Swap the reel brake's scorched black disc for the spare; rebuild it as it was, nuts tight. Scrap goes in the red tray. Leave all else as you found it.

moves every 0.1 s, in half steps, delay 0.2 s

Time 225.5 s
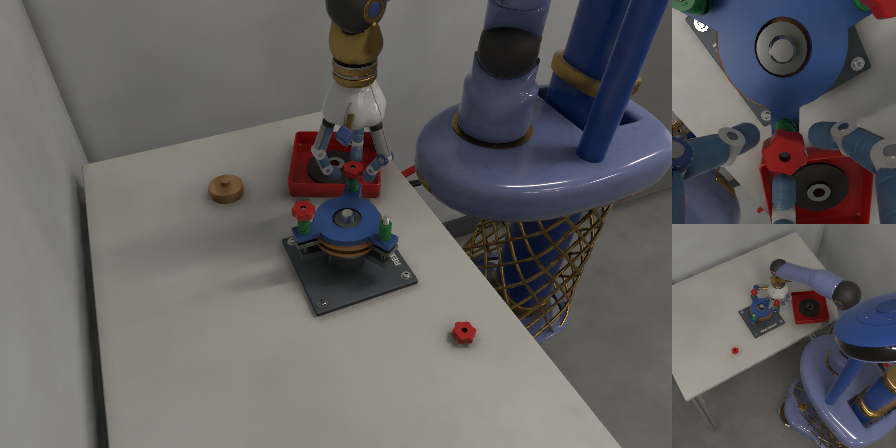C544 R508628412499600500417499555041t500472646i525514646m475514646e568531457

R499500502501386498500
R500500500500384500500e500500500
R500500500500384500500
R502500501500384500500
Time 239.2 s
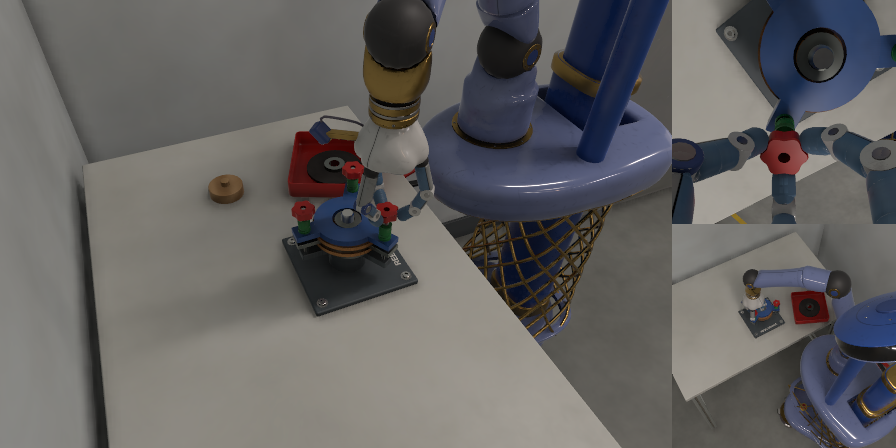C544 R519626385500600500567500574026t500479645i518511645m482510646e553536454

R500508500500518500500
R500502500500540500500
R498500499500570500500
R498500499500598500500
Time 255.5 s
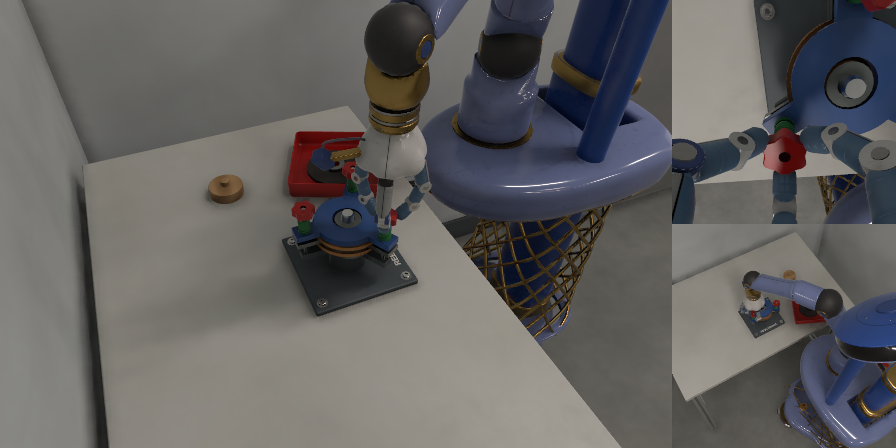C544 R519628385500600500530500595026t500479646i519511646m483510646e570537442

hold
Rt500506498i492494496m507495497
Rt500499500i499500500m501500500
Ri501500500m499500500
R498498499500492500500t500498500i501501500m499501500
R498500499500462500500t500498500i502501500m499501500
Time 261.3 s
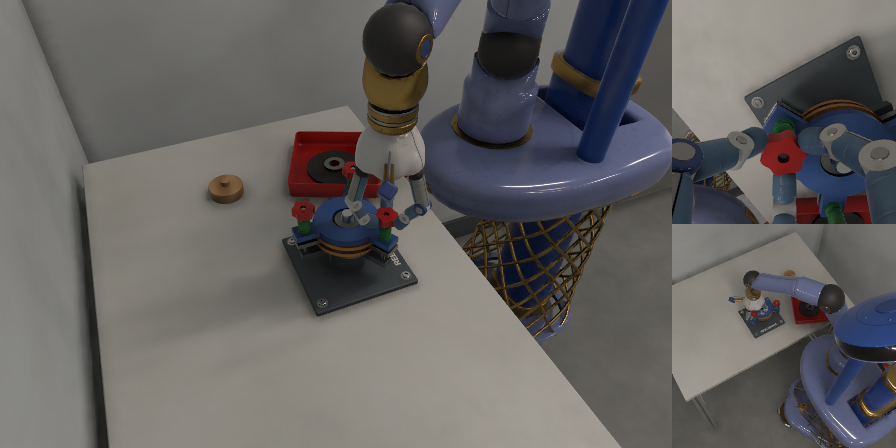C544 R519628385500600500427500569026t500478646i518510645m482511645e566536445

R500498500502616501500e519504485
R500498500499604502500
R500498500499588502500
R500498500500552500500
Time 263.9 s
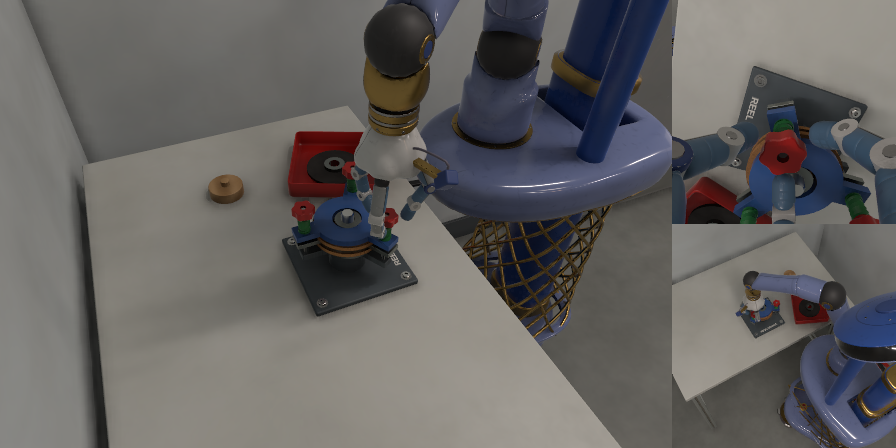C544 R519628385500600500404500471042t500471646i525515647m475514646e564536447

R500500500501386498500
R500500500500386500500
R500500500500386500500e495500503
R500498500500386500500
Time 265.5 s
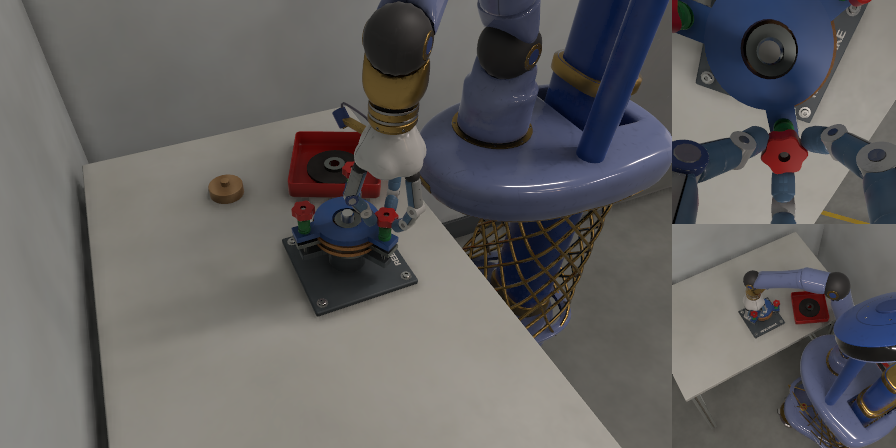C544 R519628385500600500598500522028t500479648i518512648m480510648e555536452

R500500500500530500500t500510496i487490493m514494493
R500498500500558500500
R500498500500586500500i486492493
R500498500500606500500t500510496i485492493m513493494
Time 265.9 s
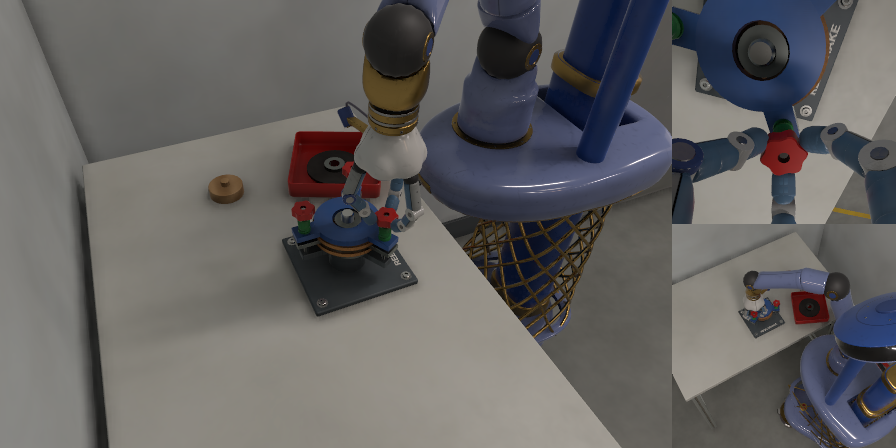C544 R519628385501600500600499507027t500479646i519510646m482510645e555536452

R500498500500612500500t500512495i483491491m514491493
R500498500500614500500t500513494i481490489m516490491
R500498500500614500500t500514494i480489489m517490491
R500498500500616500500
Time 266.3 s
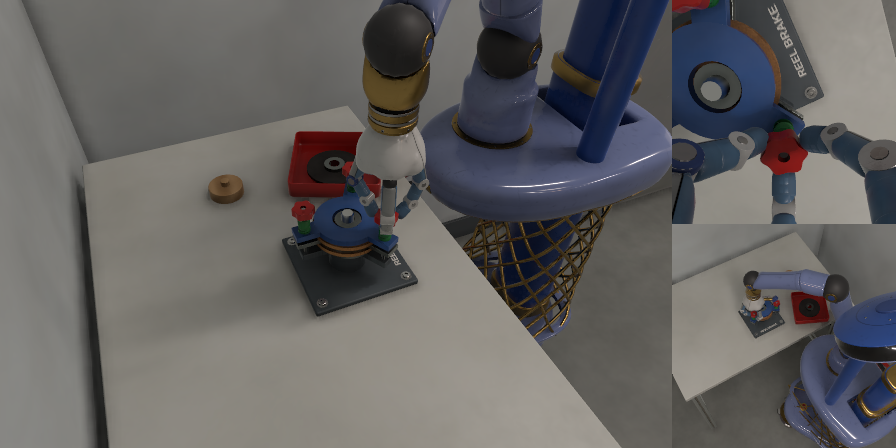C544 R520628385500600500575500434026t500479646i519510646m482510646e557536451

R500498500500616500500e516500488
R500498500500614500500
R500498500500614500500
R500498500500614500500
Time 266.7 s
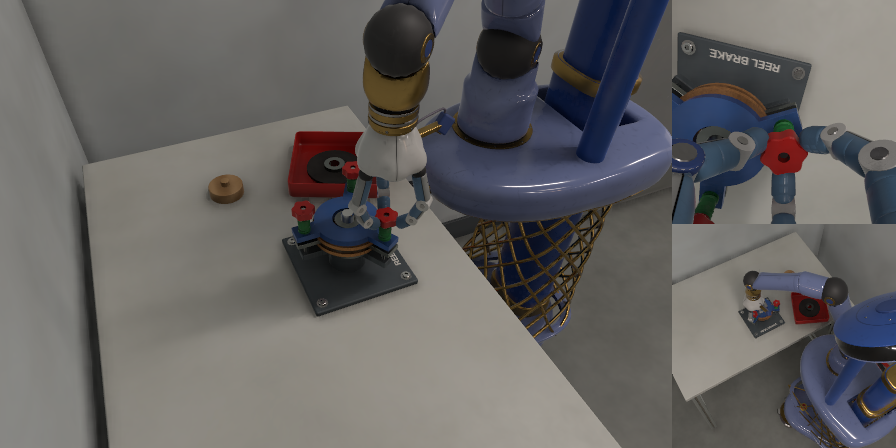C544 R519628385500600500498500400026t500479646i518510646m482510646e560536449

R500498500500614500500
R500498500500616500500
R500498500500616500500
R500498500500614500500
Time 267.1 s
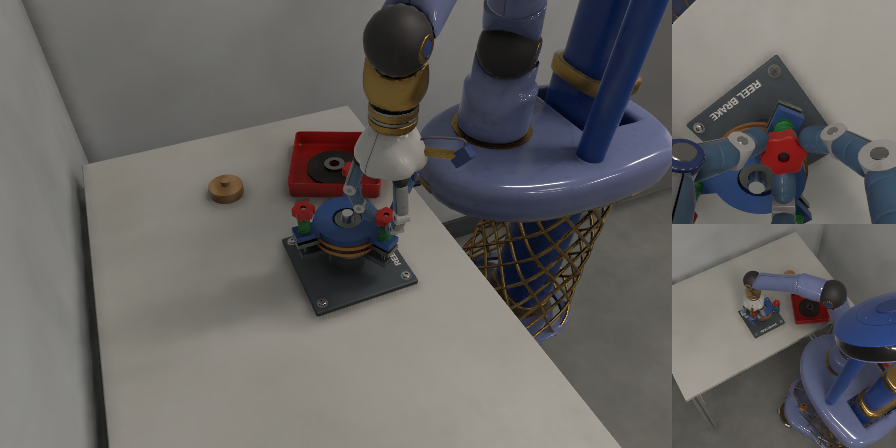C544 R519628385500600500422500437026t500479646i519510646m482510646e562536447

R500498500500614500500
R500498500499616502500t500512494i482493491m513491492
R501498498499616502500t500510495i484494492m510491494
R501498498500616500500t500512494i481493491m512490493
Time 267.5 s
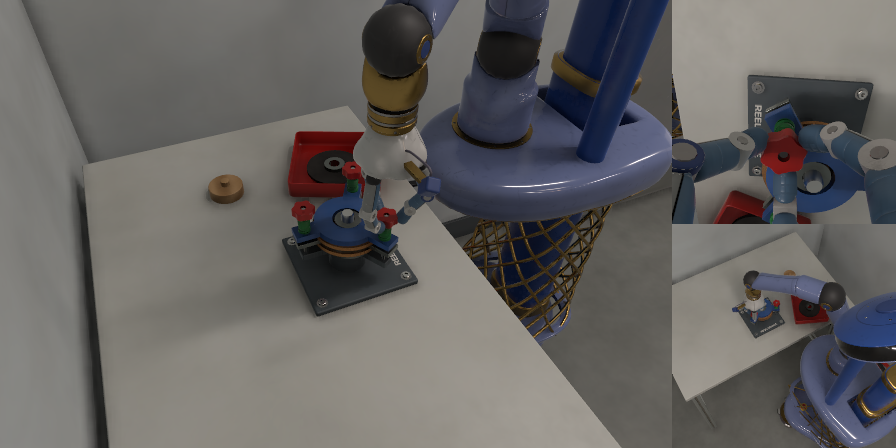C544 R519628385500600500402500519026t500479646i519509646m483511645e565536446

R499498498500616500500t500513494i479492490m513487492e517502486
R498498499500616500500t500514494i478493489m514485491
R502498501500614500500t500512495i481499492m511482492
R502498501500612500500t500514494i478501491m511477490
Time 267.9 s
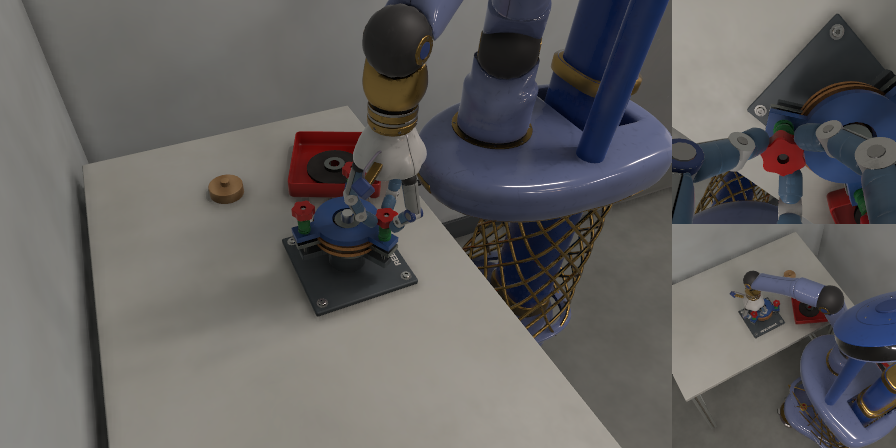C544 R519628385500600500452500588025t500480645i519505646m485516645e568536444

R502498501500596500500i477502491m509476490
R502498501502576501500i477503491m508474490
R502498499502544501500i477504490m507473489
R502498499500516500500i477505490
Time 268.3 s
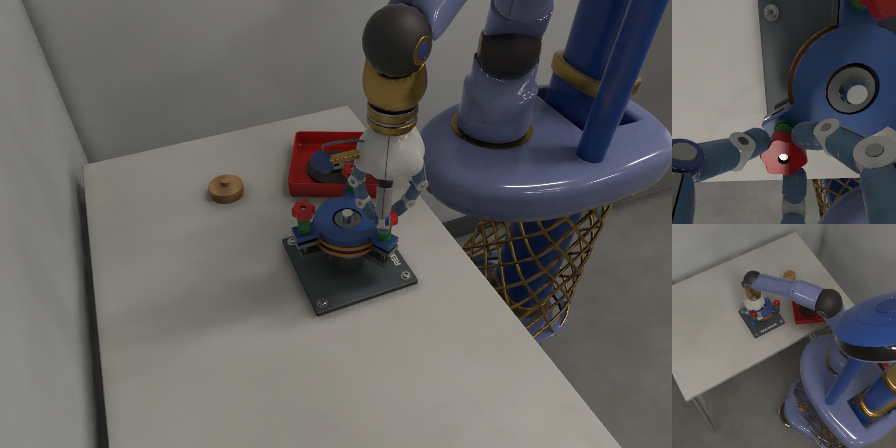C544 R519628385500600500525500597025t500480646i519504645m487517645e570537442

Rt501514493i476506490
hold
Rt501510495i482502493m508480492
Rt500504498i494500498m503494498
Rt500499500i501500500m499500500
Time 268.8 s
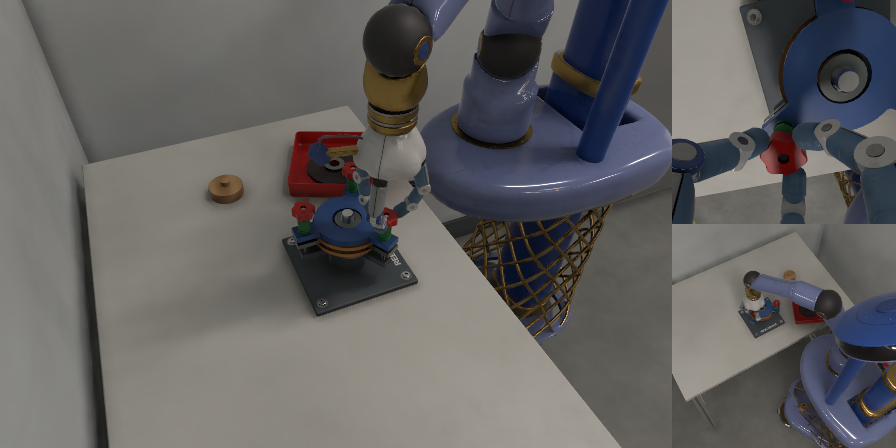C544 R519628385500600500537500593025t500479645i519505645m487517645e571537441

Rt500499500m498500500
Rt500498500i500502500m497500500
Rt500498500i500502500m497500500
R499498502t500495500i504505500m494500500
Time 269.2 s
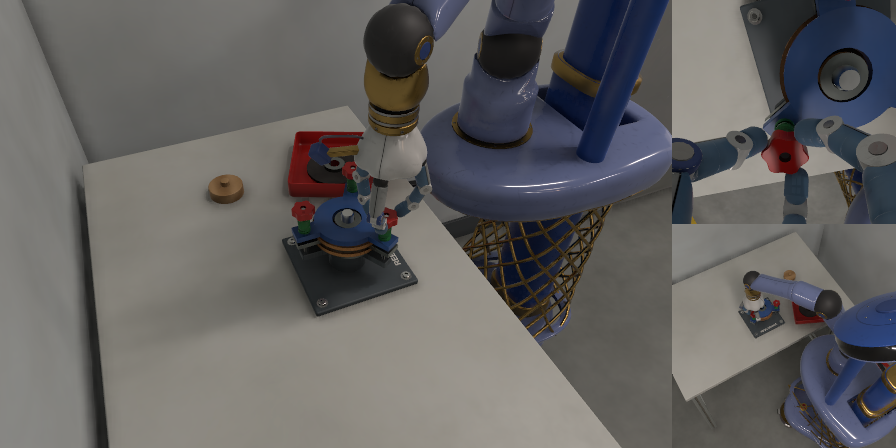C544 R519628385500600500537500593030t500477646i522505646m486519645e571537441

R499490502t500495501i504507500m492498501
R499478502i503508500m493497501
R500468500500496500500m495497501
R496468499500486500500t500499500i500503500
R479478502500460500500
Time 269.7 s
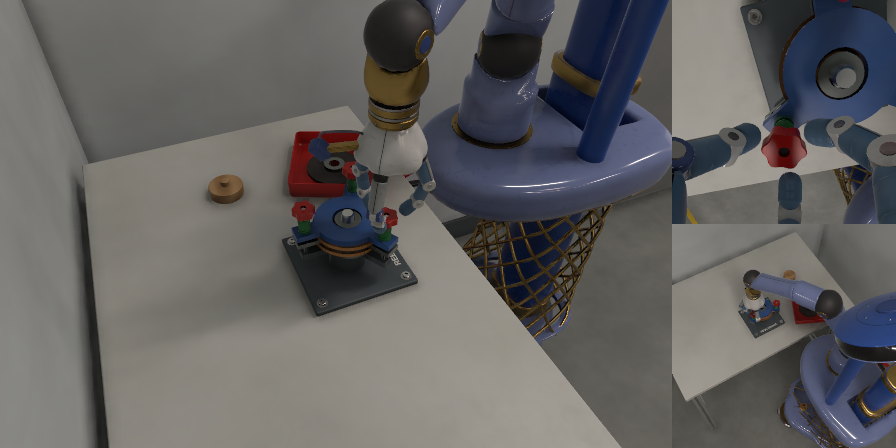C544 R519626385500600500537500593040t500472646i526512646m478517646e571537442

R458490506500432500500t500499500m499499500
R445498509500412500500
R438500511500400500500
R434500511500396500500
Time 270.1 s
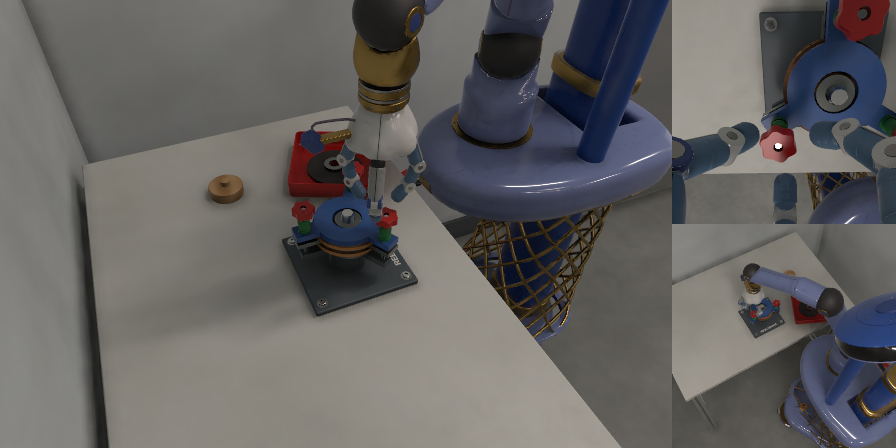C544 R515621386500600500509500600042t500471646i526514646m476515646e569537443

R432500511500396500500
R436500512500398500500
R441502509499406502500
R456516508498430501500
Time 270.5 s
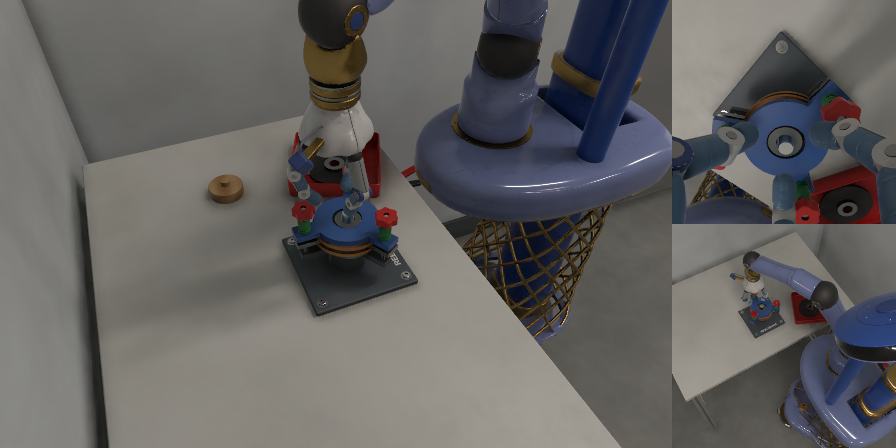C544 R500621388500600500437500577042t500471646i526514646m475514646e559540441

R471530506498456499500t500502500i498499500m502499500
R487532502500478500500t500508500i494497500m507496500
R498526499t500511500i490495500m510494500
R502516501t500512500i490495500m510494500
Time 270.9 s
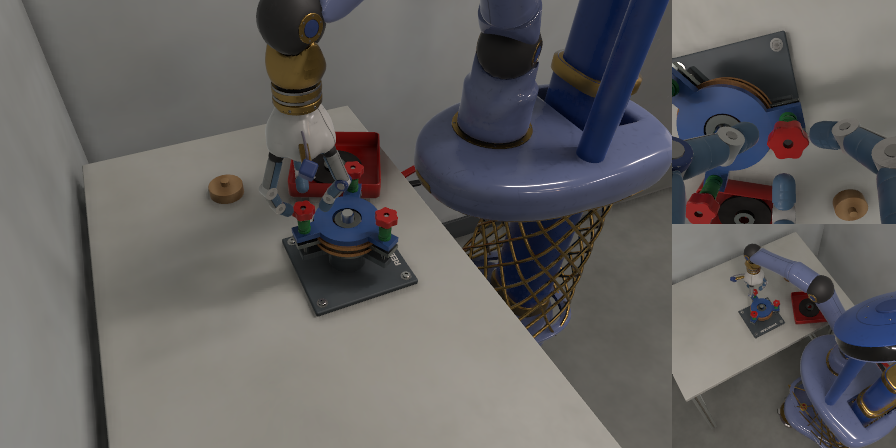C544 R490624389500600500406500534042t500471646i525514646m476514646e551543440

Rt500499500i491494500m501499500
Rt500506497i495497497m508495496
R500504500500504500500t500512494i488493492m515491491
R502502501500520500500t500518491i483490488m521488487
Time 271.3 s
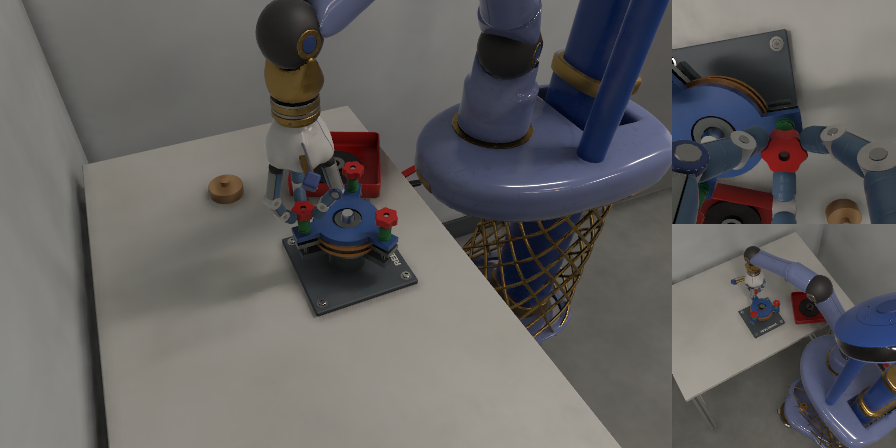C544 R490628389500600500405500531028t500478648i518511648m481511648e551544439

R500500500500542500500m520488488
R500500500500574500500t500511495i488495494m513490493e513504483
R500500500500600500500m511489493
R500500500500612500500t500512494i484498493m511485492
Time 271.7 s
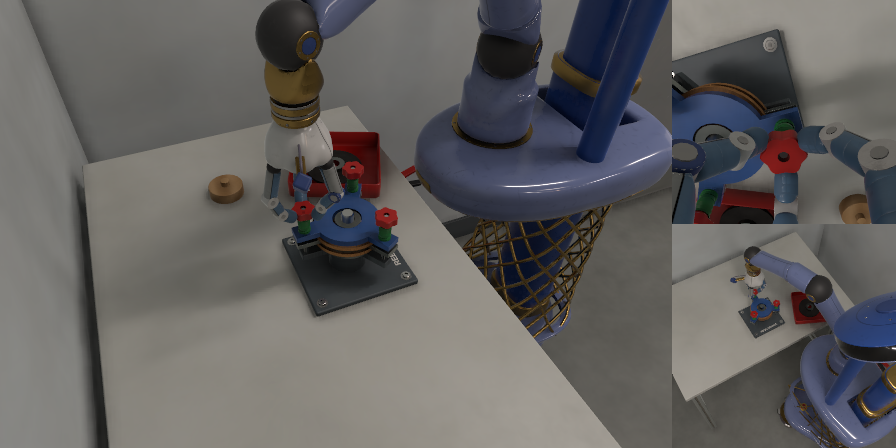C544 R490628389500600500411500545026t500479646i519508645m483512646e551544439

R498500499500616500500t500514494i481498492m512482491
R500500500500616500500t500515493i479498491m513479489
R500500500502614501500i479499491m513478489
R500500500502598501500t500515493i478501491m511476489
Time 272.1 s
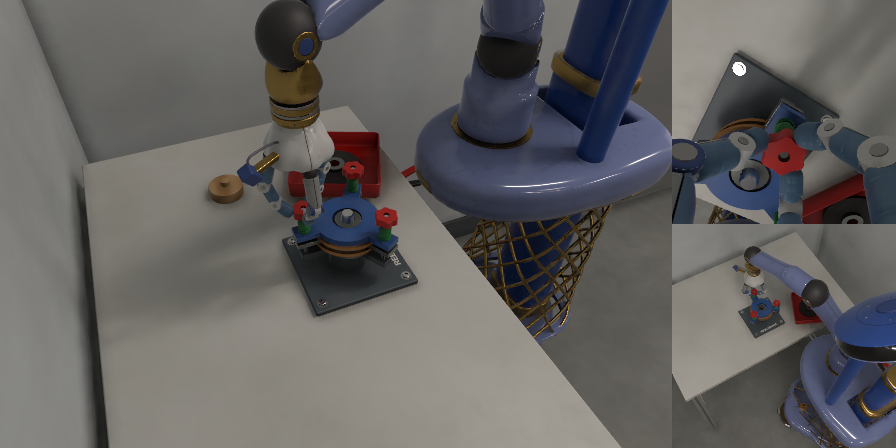C544 R490628390500600500471500596026t500480646i520506645m485515646e554545435

R500498500500576500500i477504491m510474489
R499498502500544500500i475506491
Ri476509492m512475489
Ri477511492m512473488
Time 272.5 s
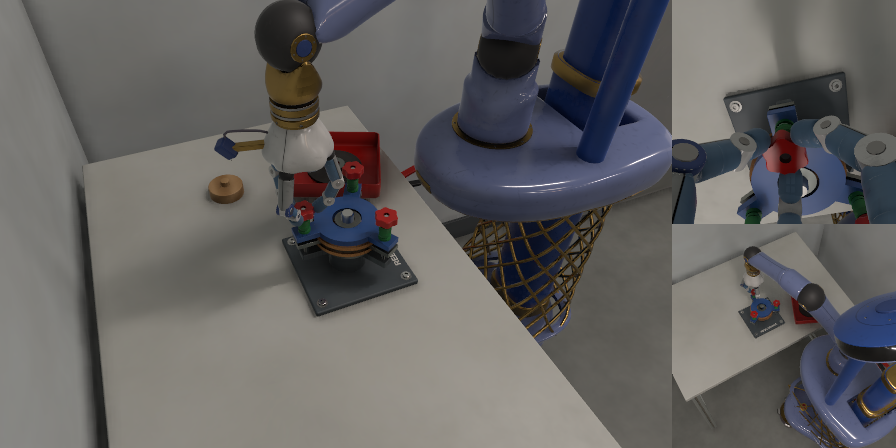C544 R490628389500600500541500591025t500481646i520502644m485515646e557546432

hold
Rt500511495i483506494m512481491
Rt500504499i495501499m504494498
Rt500499500i501500500m499500500
Rt500499500i501501500m498500500
Rt500498500i500503500m497500500
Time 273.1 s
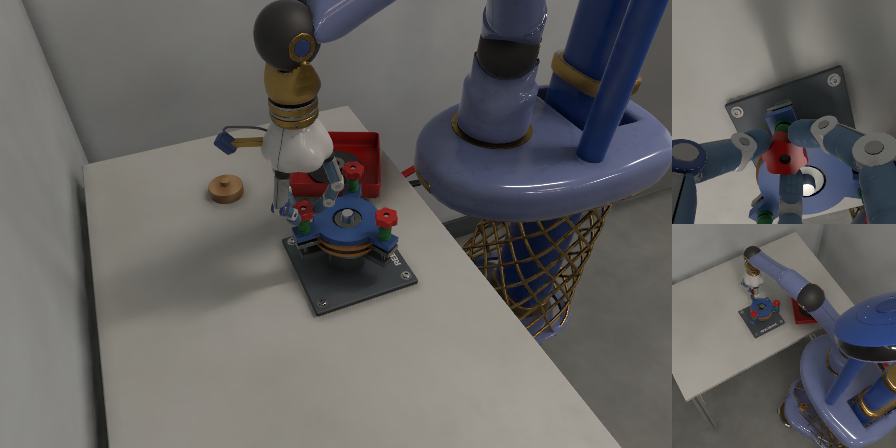C544 R490628389500600500546500589026t500480646i520500644m485516646e557547431

Rt500498500i500503500m497500500
Rt500494499i504506500m495502500
R502490501t500489500i509513501m490502500
R502476501i508515501m491501500
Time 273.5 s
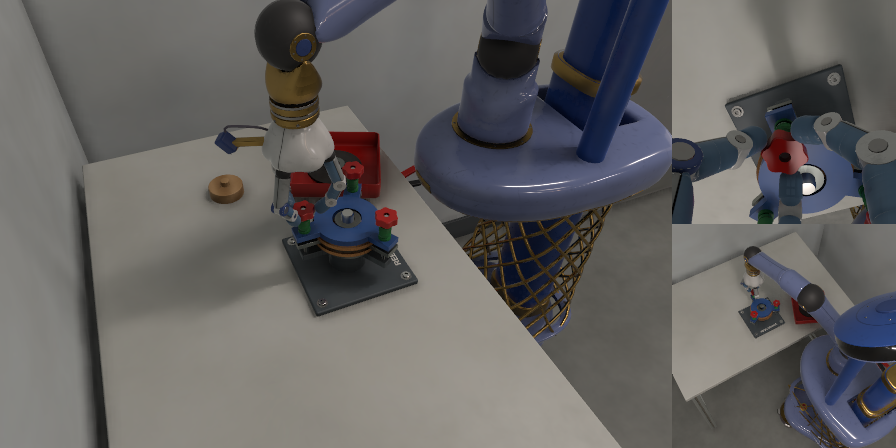C544 R490628390500600500547500588032t500477646i523502645m481517646e557546431

R499456502t500494501i504510502m493500501
R500436500i501505501m496500500
R500418500t500493500i505504500m493502500
R500410500t500488500i509506500m489505500
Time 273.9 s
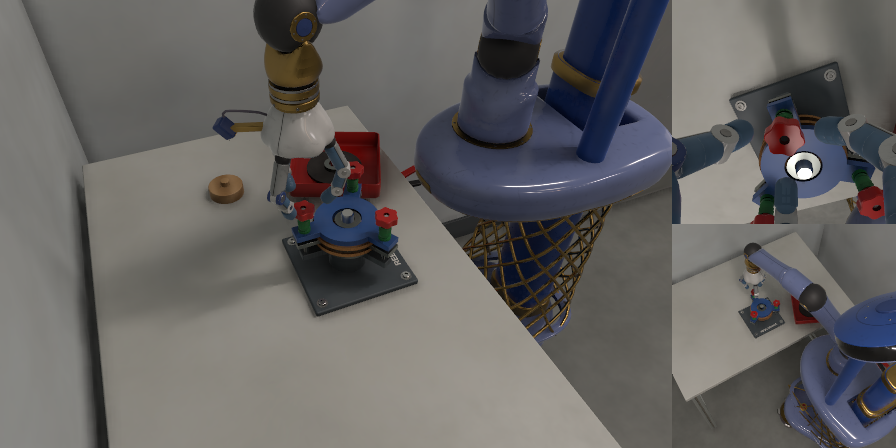C544 R490621390500600500547500588051t500467646i530516646m472518647e558545433

R500416500t500484500i513508500m486507500
R500428500t500483500i515509500m484509500
R502448501t500482500i516510500m484509500
R500470500t500482500i516510500m483509500
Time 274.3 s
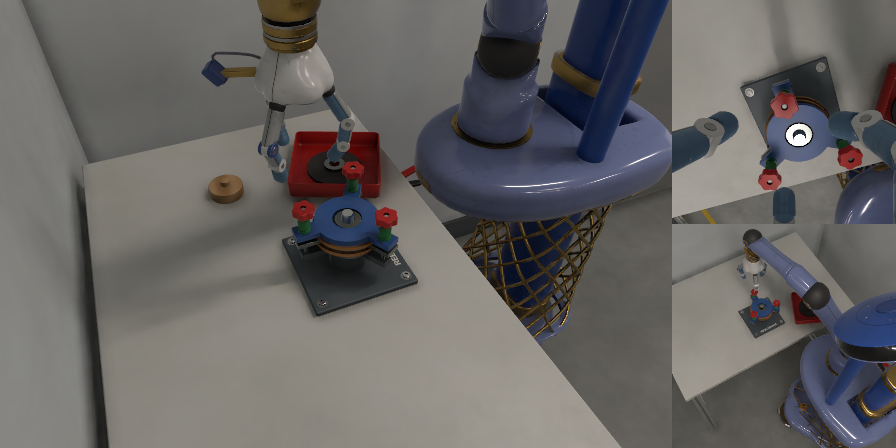C544 R490602390500600500547500588077t500453647i540523647m460523647e558543435

R500488500
R500498500
hold
hold
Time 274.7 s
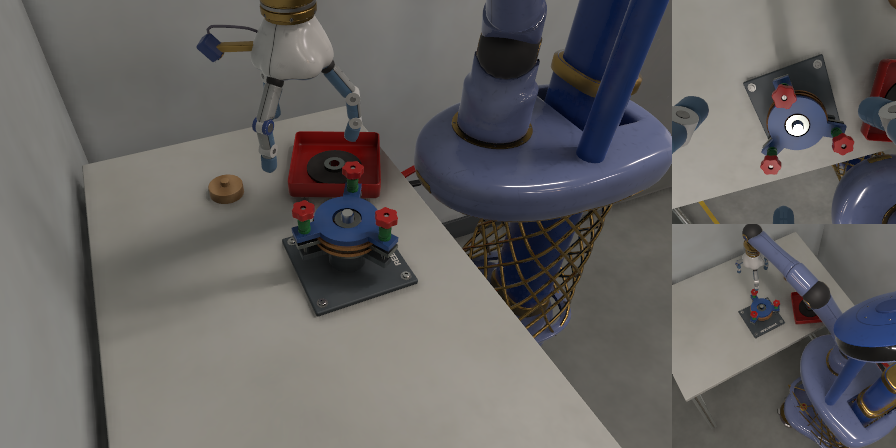C544 R490597390500600500547500588118t500433647i557533647m442533647e557544436

hold
hold
hold
hold
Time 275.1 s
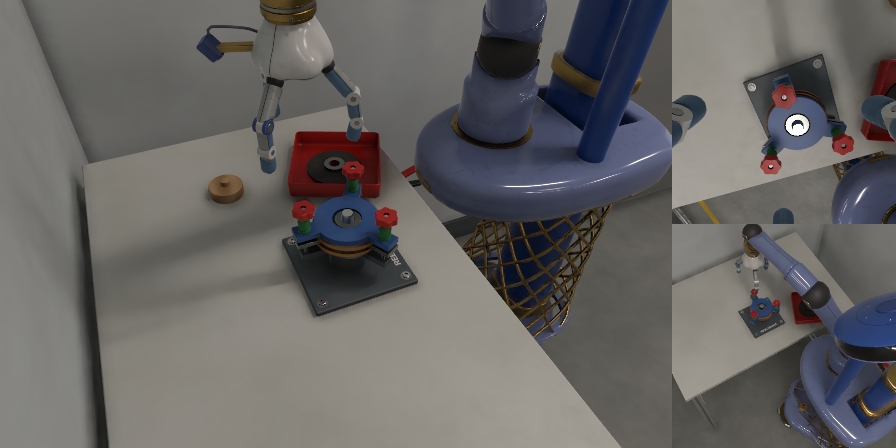C544 R490597390500600500547500588120t500432647i558534647m441533647e557544436

hold
hold
hold
hold
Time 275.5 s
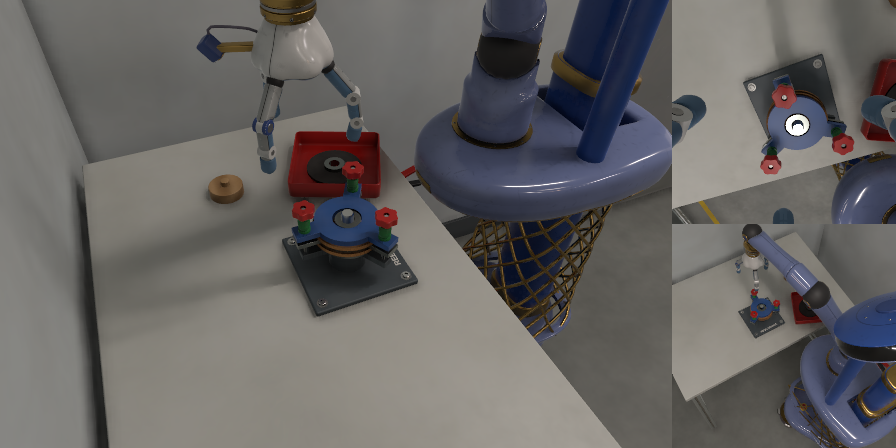C544 R490597390500600500547500588120t500432647i558534647m441533647e556544436

done
